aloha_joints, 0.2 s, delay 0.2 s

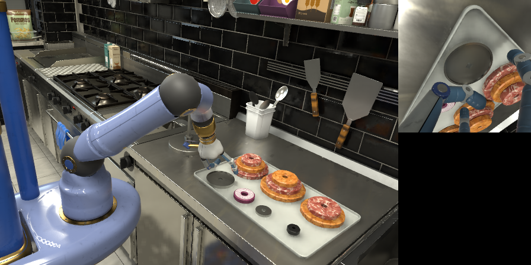R joints 61 50 73 121 -79 45 55, 528 -34 66, 35 1 -94, 94 3 35, 100, tips 0 22 113, 66 38 147, -66 38 147. Torso joints 590. Base. Camera -184 -760 673, 59 69 -41, 78 -63 6
[1.068, 0.873, 1.266, 2.119, -1.383, 0.777, 0.967, 0.70, 0.000, 0.022, 0.113, 0.066, 0.038, 0.147, -0.066, 0.038, 0.147, 0.590, 0.000, 0.000, 0.000]

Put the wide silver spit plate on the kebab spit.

[1.008, 0.928, 1.168, 2.134, -1.522, 0.735, 1.072, 0.70, 0.000, 0.022, 0.114, 0.066, 0.038, 0.147, -0.066, 0.038, 0.147, 0.590, 0.000, 0.000, 0.000]
